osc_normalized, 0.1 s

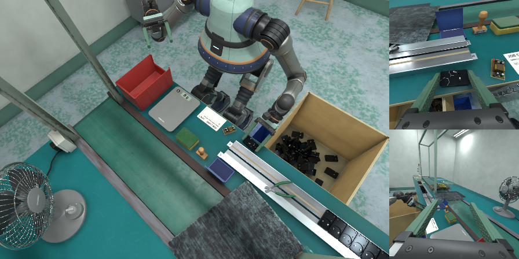R 391 -86 317, 54 84 -7, 84 -54 1, 80. L 385 408 15, 75 -8 -65, -11 -99 1, 68. Camera 789 553 964, -27 -36 -89, -68 73 -9

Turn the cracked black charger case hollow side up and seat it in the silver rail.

[0.002, 0.020, -0.018, -0.003, 0.013, 0.000, -1.00, 0.000, -0.001, 0.019, 0.000, 0.000, 0.000, -0.47]
